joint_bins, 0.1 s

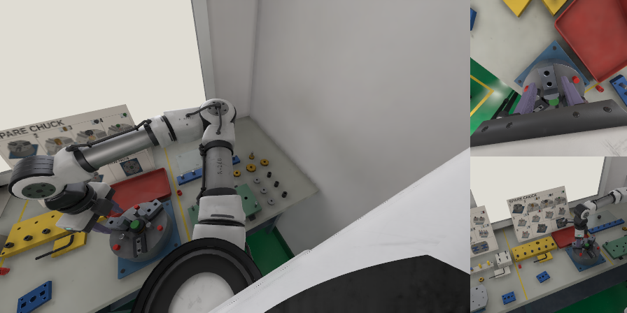R joints 29 99 -84 127 101 -89 38, 545 219 981, 0 0 -100, 87 -49 0, 49. Torso joints 661. Base. Head -26 49. Camera 240 -34 1450, 60 -29 -75, -44 -90 0

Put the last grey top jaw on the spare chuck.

128 128 128 128 128 128 128 106 128 128 128 128 128 128
